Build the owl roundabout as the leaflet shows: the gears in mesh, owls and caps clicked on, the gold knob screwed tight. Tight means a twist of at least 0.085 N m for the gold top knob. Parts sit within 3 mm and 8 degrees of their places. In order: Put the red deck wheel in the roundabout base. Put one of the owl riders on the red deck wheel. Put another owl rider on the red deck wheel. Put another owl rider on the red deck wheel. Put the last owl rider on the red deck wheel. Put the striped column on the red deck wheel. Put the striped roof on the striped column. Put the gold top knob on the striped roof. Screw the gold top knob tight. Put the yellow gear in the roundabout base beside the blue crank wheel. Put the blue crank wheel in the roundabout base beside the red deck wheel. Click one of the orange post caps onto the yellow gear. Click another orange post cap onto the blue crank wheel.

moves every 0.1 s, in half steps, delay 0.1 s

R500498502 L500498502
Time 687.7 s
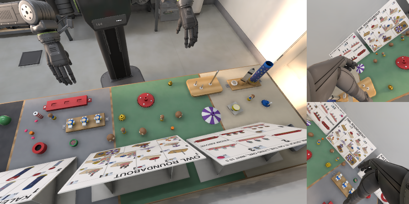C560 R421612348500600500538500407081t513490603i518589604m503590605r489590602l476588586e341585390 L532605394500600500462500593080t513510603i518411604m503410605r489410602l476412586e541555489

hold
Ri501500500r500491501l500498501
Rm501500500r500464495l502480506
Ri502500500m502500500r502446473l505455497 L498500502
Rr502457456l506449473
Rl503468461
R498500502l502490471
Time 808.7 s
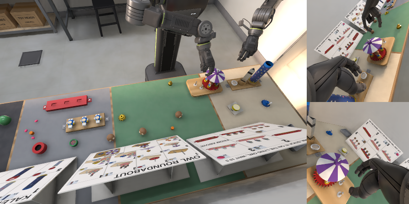C560 R565645385502600499540499408035t512516604i520564605m505563605r492534555l482533550e478586412 L622644411500600499527501596026t513480605i520442605m505441605r491466555l482466549e670589496

R396528507502520502500e424508521
R400540509
R402550511
R406556511
R410558511
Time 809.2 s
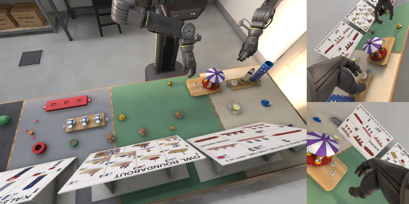C560 R547651386501600500530499405035t512516604i520564605m505563605r492534555l482533550e465588416 L622644411500600499527501596026t513480605i520442605m505441605r491466555l482466549e670589496

R416556511
R424550509
R438542509
R454530507
R472518504
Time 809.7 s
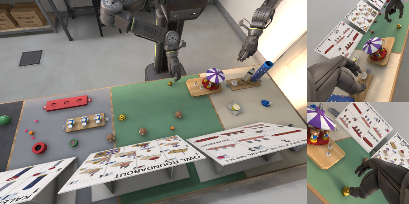C560 R531662388501600500530500404035t512516604i520564605m505563605r492534555l482533550e452595422 L622644411500600499527501596026t513480605i520442605m505441605r491466555l482466549e670589496

R486510504
hold
R498500502
hold
hold
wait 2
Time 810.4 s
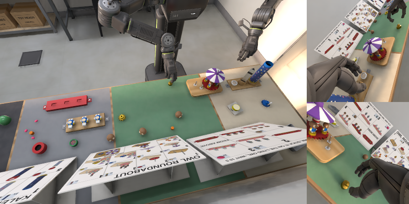C560 R527664388501600500530500404035t512516604i520564605m505563605r492534555l482533550e449596424 L622644411500600499527500596026t513480605i520442605m505441605r491466555l482466549e670589496

R502498500
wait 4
Rt500499501i500501501m500499500
Rt500494502i499507502m499492497
Rt500485501i496516501m499479483
Rt500479499i494521499m500475466
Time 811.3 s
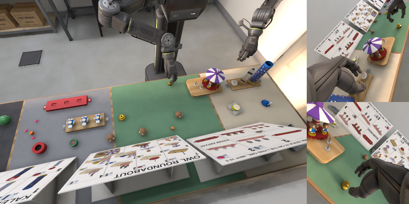C560 R528664388501600500530500404038t512514605i520566606m505561604r492534555l482533550e449596424 L622644411500600499527500596026t513480605i520442605m505441605r491466555l482466549e670589496

Rt500480497i495517497m501483467
Ri496510497m501494479
Rm500500490
Rm500500494
hold
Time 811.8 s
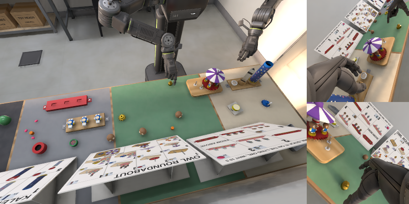C560 R528664388501600500530500404060t512490603i513589604m505537566r492534555l482533550e449596424 L622644411500600499527500596026t513480605i520442605m505441605r491466555l482466549e670589496

hold
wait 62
Rt500502501i500498501
R500502502t500512502i500488502
R500506502t500517502i500483502
R500510502
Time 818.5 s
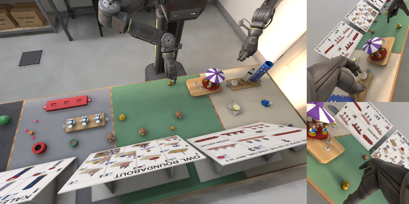C560 R528664388501600500530500404051t512496605i512582605m505537562r492534555l482533550e449597424 L622644411500600499527500596026t513480605i520442605m505441605r491466555l482466549e670589496

R500514502t500509500i500490500
R500516502t500508500i500491500
R500520504t500501500i500498500
R500522502500500502500t501507499i501493499m500500499r500500499l500500499
R498524502t500501500i500498500m500500501r499500500l501500500
